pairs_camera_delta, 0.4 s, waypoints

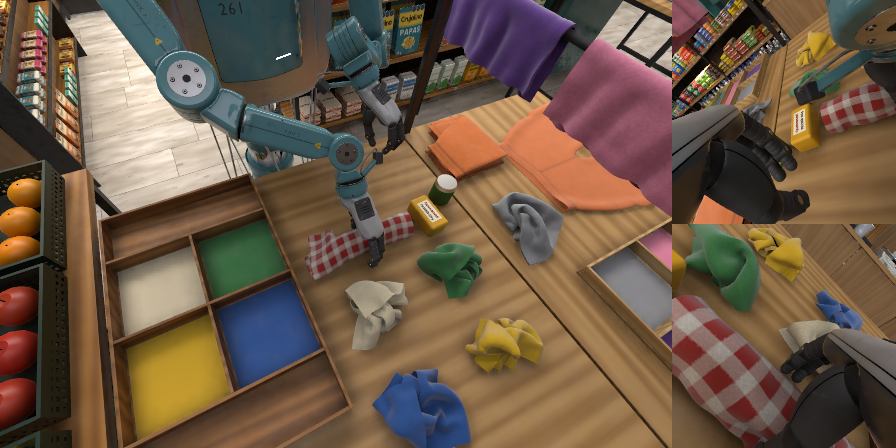R 66 41 694, -4 53 84, 42 77 -47, 86, tips 15 -4 124, 21 97 126, 4 98 125. L 103 -187 710, 3 57 82, -80 -48 37, 22, tips 15 -28 124, 21 -65 125, 4 -65 126. Base. Camera 1379, 4 -53 -85

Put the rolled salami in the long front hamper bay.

R: position x=-1 y=-6 z=-10 rotation rx=+0.6 ry=+0.8 rz=-0.5 grip=+8 thumb thumb_x=+0 thumb_y=-4 thumb_z=+0 index index_x=+0 index_y=+4 index_z=+0 middle middle_x=+0 middle_y=+4 middle_z=+1 | L: position x=+0 y=+0 z=+0 grip=+1 index index_x=+0 index_y=+0 index_z=+0 middle middle_x=+0 middle_y=+0 middle_z=+1 | base forward=+0 left=+0 turn_left=+0.0
